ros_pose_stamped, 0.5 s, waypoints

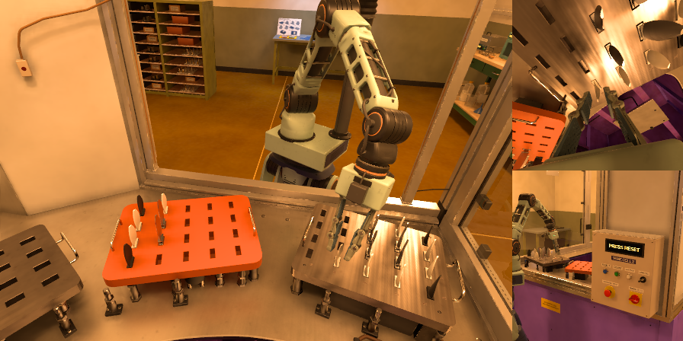R 466 397 149, 26 -1 -97, -1 100 -1, 30. Base. Camera 946 520 637, -66 -52 -54, -63 77 3
pose: {position: {x: 0.4658, y: 0.3975, z: 0.1495}, orientation: {x: -0.004, y: 0.991, z: -0.004, w: 0.130}}
gripper: {position: 0.0300}
base: {forward: 0.0000, left: 0.0000, turn_left: 0.000}

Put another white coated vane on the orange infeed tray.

pose: {position: {x: 0.4658, y: 0.3975, z: 0.1494}, orientation: {x: -0.004, y: 0.991, z: -0.004, w: 0.130}}
gripper: {position: 0.0000}
base: {forward: -0.0001, left: -0.0001, turn_left: 0.000}
